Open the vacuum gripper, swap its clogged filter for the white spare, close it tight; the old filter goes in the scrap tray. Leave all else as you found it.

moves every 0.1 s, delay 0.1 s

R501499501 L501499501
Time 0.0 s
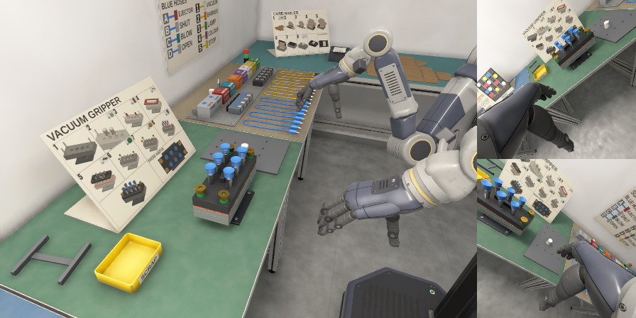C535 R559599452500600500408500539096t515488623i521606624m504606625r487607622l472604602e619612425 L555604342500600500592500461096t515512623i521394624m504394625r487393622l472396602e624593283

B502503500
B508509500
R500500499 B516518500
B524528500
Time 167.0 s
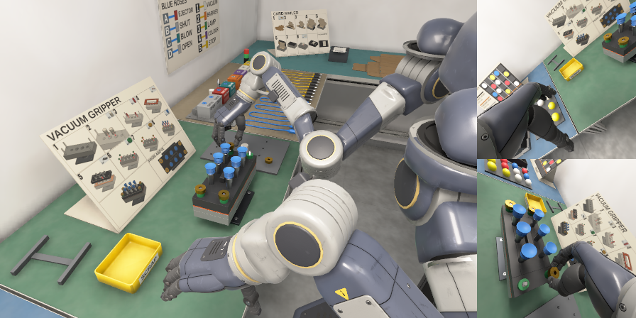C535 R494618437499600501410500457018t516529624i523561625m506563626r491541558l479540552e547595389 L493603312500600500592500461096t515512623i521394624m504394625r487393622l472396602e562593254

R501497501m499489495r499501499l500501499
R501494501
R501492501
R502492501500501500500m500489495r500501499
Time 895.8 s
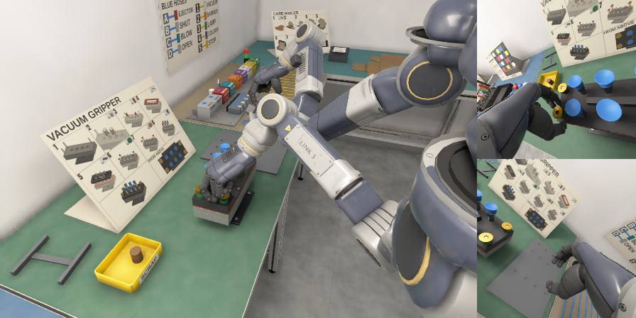C535 R522603474500600500403500522037t515521624i524573625m506573626r490541566l478539560e539594410 L492620385500600500594500533035t515479624i524428625m506428625r490460566l479461559e563598333

L500498498500471500500
L501498498500490500500
hold
L501499498500500500500
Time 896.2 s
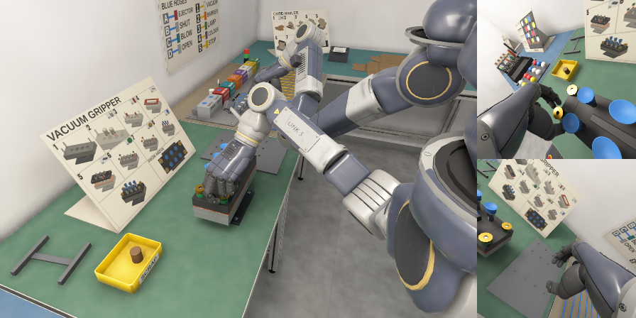C535 R521603474500600500403500522037t515521624i524573625m506573626r490541566l478539560e539594410 L492619385500600500576500565035t515479624i524428625m506428625r490460566l479461559e560589342

L500500499t500497500i500504500m500503500
Lt500496500i500505500m500504500
Lt500496500i500505500m500504500
Lt500497500i500505500m500504500
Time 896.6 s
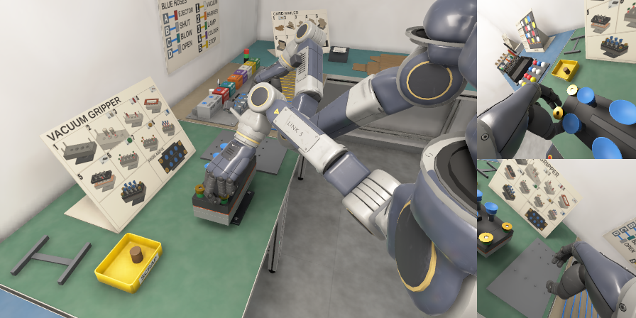C535 R522603474500600500403500522037t515521624i524573625m506573626r490541566l478539560e539594410 L492619385500600500576500564029t515476624i524433625m506431625r490460566l479461559e560589342

Lt500497500i500505500m500504500
Lt500497500i500505500m500504500
Lt500496500i499505500m500504500
Lt500501500i499500499m500504500
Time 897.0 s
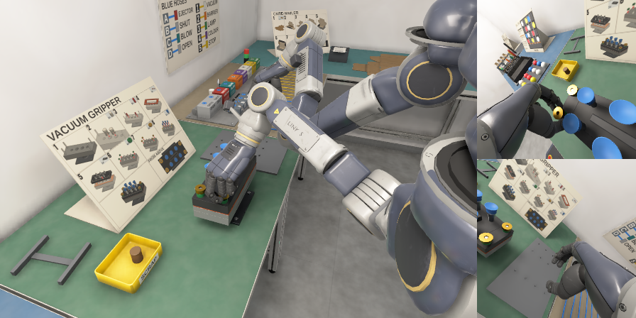C535 R522603474500600500403500522037t515521624i524573625m506573626r490541566l478539560e539594410 L492619385500600500576500564022t515473624i524437626m506436625r490460566l479461559e560589342

L501500499500504500500t500499500i499502499m500499500
L501500499500522500500t500491498i499506499m500502499r500500499
L501500499500541500500t501484496i499509498m500505498r500500497l501500497
L501500498500549500500m500507498
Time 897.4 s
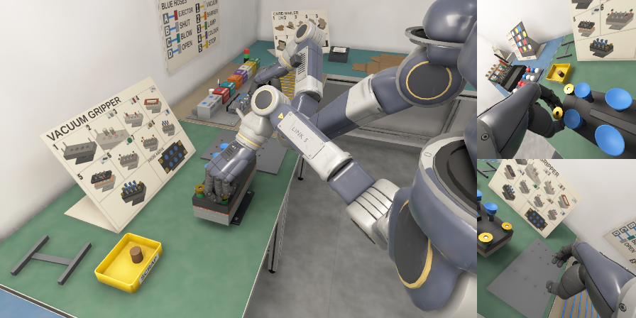C535 R521603474500600500403500522037t515521624i524573625m506573626r490541566l478539560e539594410 L492620385500600499589500545020t516472624i524437626m506437625r490460565l479461559e562592339

L501500498500551500500t501484495i499510496m499507497r500500497e504527468
L501500498500551500500t501482495i498511497m499508497r500500497l501500497
L501500498501551500500t501482494i498512496
L501500498501551500500r500500497l500500498
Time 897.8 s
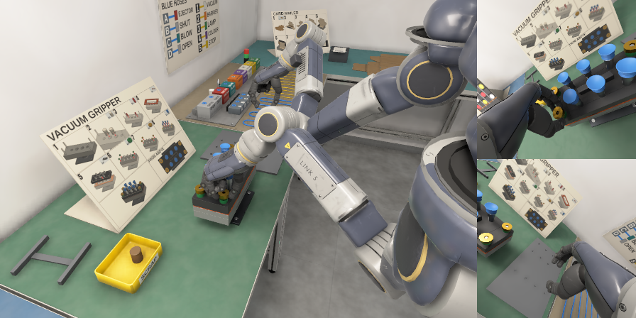C535 R522603473500600500403500522037t515521624i524573625m506573626r490541566l478539560e539594410 L492620385500600499595500469018t516471624i524438626m506437625r490460561l480461555e563604326

L501500498500548500500r500499497l500499498e485508492
L500500498500530500500
hold
Lt500485496i498510497m500506497r499499498l500499499
